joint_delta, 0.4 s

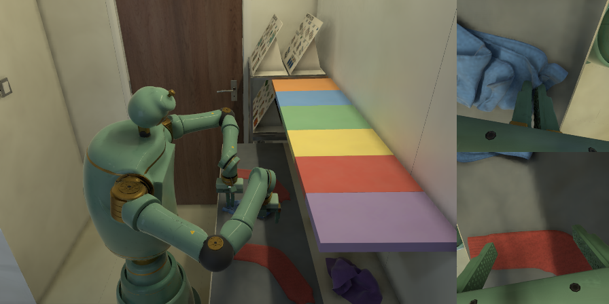R joints 88 37 -75 107 121 -105 13, 479 -104 974, 2 25 -97, 100 -4 1, 100. L joints 98 36 -107 126 105 -91 26, 366 123 869, 0 0 -100, -100 5 0, 5. Torso joints 290. Base. Camera 401 -1029 1767, -3 87 -49, 100 1 -3

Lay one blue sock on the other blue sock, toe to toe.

L509502503503511498498495 B500500500
